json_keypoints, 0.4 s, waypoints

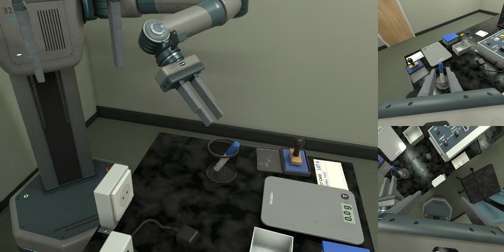R 644 21 368, 0 0 -100, 0 -100 0, 128. L 642 318 177, 73 27 -63, 34 -94 0, 34. Camera 1210 -76 584, -73 42 -53, 49 87 1
{"right": {"points": [644.1, 21.8, 488.1, 644.0, 95.5, 367.9, 643.9, -52.5, 368.3]}, "left": {"points": [554.7, 286.1, 252.5, 651.6, 292.9, 177.0, 633.1, 343.4, 177.0]}}

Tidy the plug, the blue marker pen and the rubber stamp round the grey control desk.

{"right": {"points": [581.7, -25.8, 486.9, 581.5, 48.0, 366.7, 581.6, -100.0, 367.0]}, "left": {"points": [621.3, 234.8, 275.1, 701.6, 232.1, 180.4, 678.0, 290.9, 180.0]}}
